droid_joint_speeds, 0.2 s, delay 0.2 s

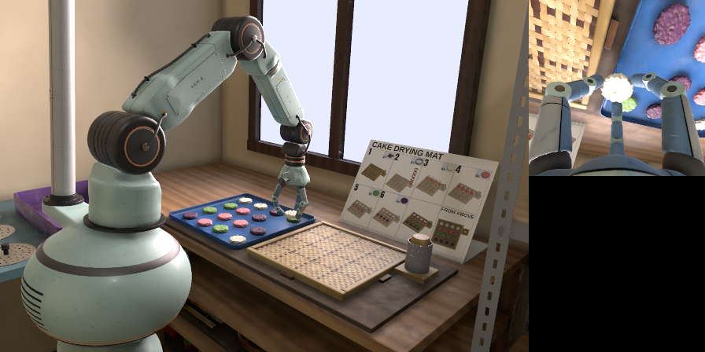R joints -4 45 93 0 38 -77, 538 36 875, -1 1 -100, 17 98 0, 46, tips 0 -30 147, 27 16 147, -28 16 146. Torso joints 315. Base. Camera -440 -858 1349, 67 70 -26, 73 -69 2

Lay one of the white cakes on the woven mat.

[0.27, 0.27, -0.47, 0.04, 0.21, -0.92, 0.78, 0.000, 0.000, 0.000, 0.000, 0.000, 0.000, 0.001, 0.005, 0.002, 0.000, 0.000, 0.000, 0.00]
